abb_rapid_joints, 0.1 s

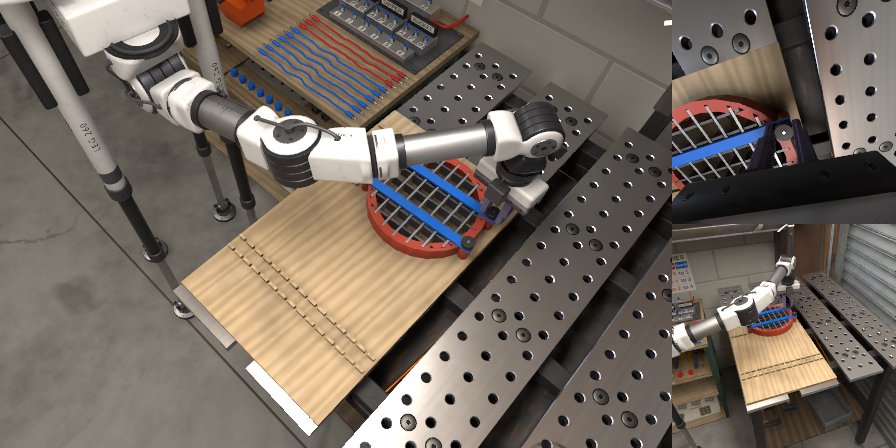R joints -8 100 -88 50 -84 98 -36, 798 371 63, 0 0 -100, 100 9 0, 24. Torso joints 639. Base. Camera 1029 -176 859, -41 32 -85, 60 80 1
MoveAbsJ [-8.2,99.8,-87.6,50.3,-83.8,98.4,-36.0], vmax, fine, tool0;
g_MoveTo 23.7;
Set_torso [639.1];
Set_base [0.0,0.0,0.0];

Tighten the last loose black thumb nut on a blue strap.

MoveAbsJ [-8.2,100.3,-88.5,50.4,-83.2,98.1,-5.9], vmax, fine, tool0;
g_MoveTo 0.0;
Set_base [-0.2,0.0,0.0];
